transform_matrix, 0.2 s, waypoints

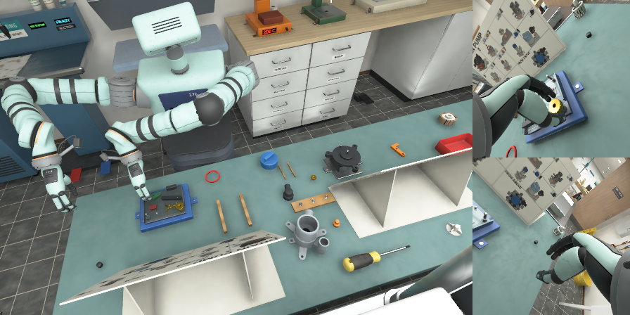R 528 -319 154, 0 0 -100, 99 17 0, 35, tips 12 16 105, 18 63 105, 3 63 106. L 461 -155 59, 0 0 -100, -92 -39 0, 36, tips 13 -15 104, 17 -63 106, 3 -64 105. Base. Camera 973 164 738, -67 0 -74, 9 99 -8
right matrix: -0.167 0.986 -0.002 0.528 0.986 0.167 0.000 -0.319 0.000 -0.002 -1.000 0.154; gripper: 0.035; thumb: 0.012 0.016 0.105; index: 0.018 0.063 0.105; middle: 0.003 0.063 0.106
left matrix: 0.390 -0.921 -0.002 0.461 -0.921 -0.390 -0.004 -0.155 0.003 0.003 -1.000 0.059; gripper: 0.036; thumb: 0.013 -0.015 0.104; index: 0.017 -0.063 0.106; middle: 0.003 -0.064 0.105
base: 0.000 0.000 0.000

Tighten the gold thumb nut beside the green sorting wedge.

right matrix: -0.167 0.986 -0.003 0.528 0.986 0.167 -0.001 -0.319 0.000 -0.003 -1.000 0.154; thumb: 0.013 0.015 0.105; middle: 0.003 0.064 0.106
left matrix: 0.429 -0.903 -0.002 0.460 -0.903 -0.429 0.003 -0.155 -0.004 0.001 -1.000 0.060; gripper: 0.035; thumb: 0.012 -0.015 0.104
